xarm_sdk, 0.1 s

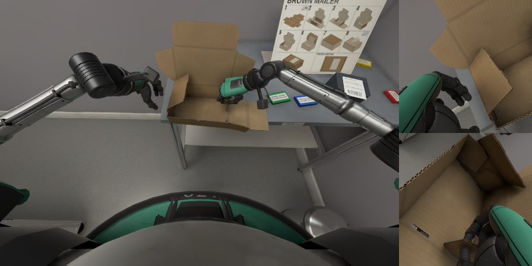R 507 -112 37, 23 -2 -97, 13 99 1, 0, tips 16 35 106, 20 49 107, 7 45 59, -10 43 56, -22 42 51. L 430 143 142, 5 -18 -98, -100 7 -6, 41, tips 15 -19 124, 24 -75 126, 6 -75 125, -9 -40 66, -21 -39 60. Base. Head 0 57. Camera 87 1 515, 50 0 -87, 0 -100 0
right.set_servo_cartesian([507.4, -112.1, 36.6, 179.7, 13.1, 172.5])
right.set_gripper_position(0)
right.move_thumb(16.5, 35.0, 106.5)
right.move_index(19.6, 49.1, 106.8)
right.move_middle(6.8, 45.3, 58.8)
right.move_ring(-10.3, 42.8, 56.3)
right.move_little(-22.0, 42.1, 51.2)
left.set_servo_cartesian([430.4, 142.8, 142.4, -176.6, -9.9, -94.6])
left.set_gripper_position(361)
left.move_thumb(14.8, -19.3, 124.4)
left.move_index(23.8, -75.2, 125.6)
left.move_middle(6.2, -74.9, 125.2)
left.move_ring(-9.5, -40.0, 66.2)
left.move_little(-21.4, -39.4, 59.9)
base.move(0.0, 0.0, 0.0)
head.move(0.1, 57.2)

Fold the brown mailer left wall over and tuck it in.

right.set_servo_cartesian([505.9, -114.5, 19.2, 179.6, 11.5, 172.5])
right.move_thumb(20.5, 55.3, 93.6)
right.move_index(23.7, 33.5, 93.7)
right.move_middle(6.5, 44.8, 62.4)
right.move_ring(-10.5, 43.1, 56.1)
right.move_little(-21.6, 42.1, 51.3)
left.set_servo_cartesian([430.2, 141.7, 141.1, -176.2, -9.3, -96.5])
left.set_gripper_position(383)
left.move_thumb(14.9, -16.7, 124.4)
left.move_index(23.8, -77.6, 125.6)
left.move_middle(6.3, -77.3, 125.2)
left.move_little(-21.3, -39.5, 60.0)
